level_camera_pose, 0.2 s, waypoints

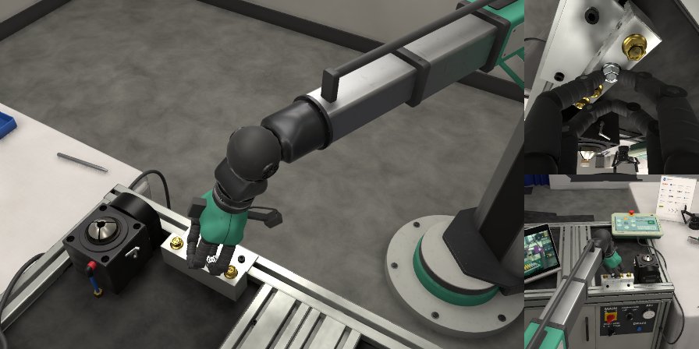R -100 704 474, -36 93 -4, 11 0 -99, 11, tips 18 -13 146, 18 14 146, -18 5 143, -18 -6 143. Camera 776, 0 73 68, 100 0 0
R475676369464593496511500401011t500500500i500500500m500500500r500500500

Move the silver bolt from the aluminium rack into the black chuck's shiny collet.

R475674369464593496511500401000t500515493i500479490m500488494r500512494
